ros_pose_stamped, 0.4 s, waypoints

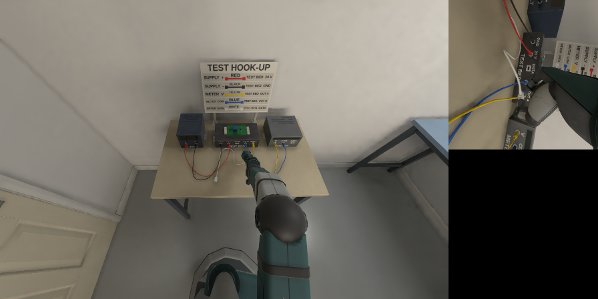R 19 734 72, 48 55 -68, -76 66 0, 4, tips 18 33 107, 19 59 108, 6 45 62. Base. Head 100 56. Camera -72 244 832, -9 56 -82, 99 17 0
pose: {position: {x: 0.0187, y: 0.7339, z: 0.0717}, orientation: {x: -0.380, y: 0.835, z: 0.166, w: 0.362}}
gripper: {position: 0.0045}
thumb: {thumb_x: 0.0176, thumb_y: 0.0328, thumb_z: 0.1066}
index: {index_x: 0.0185, index_y: 0.0594, index_z: 0.1083}
middle: {middle_x: 0.0063, middle_y: 0.0451, middle_z: 0.0623}
base: {forward: 0.0000, left: 0.0000, turn_left: 0.000}
head: {pan: 1.738, tilt: 0.969}

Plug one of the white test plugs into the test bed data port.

pose: {position: {x: 0.0177, y: 0.7340, z: 0.0714}, orientation: {x: -0.380, y: 0.835, z: 0.166, w: 0.362}}
gripper: {position: 0.0000}
thumb: {thumb_x: 0.0179, thumb_y: 0.0397, thumb_z: 0.1026}
index: {index_x: 0.0196, index_y: 0.0523, index_z: 0.1051}
middle: {middle_x: 0.0063, middle_y: 0.0449, middle_z: 0.0627}
base: {forward: 0.0981, left: 0.0071, turn_left: 0.149}
head: {pan: 1.736, tilt: 0.968}
